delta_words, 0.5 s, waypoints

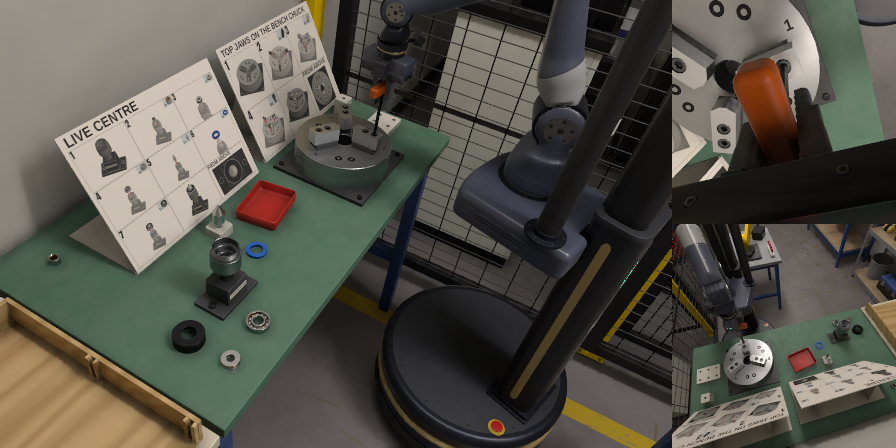R 178 645 1148, -1 100 0, 82 1 -58, 20. Base. Camera 863, 7 67 74, 99 -11 0

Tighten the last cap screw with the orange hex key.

R right 2 up 1 ccw 66 close 19 B500500500
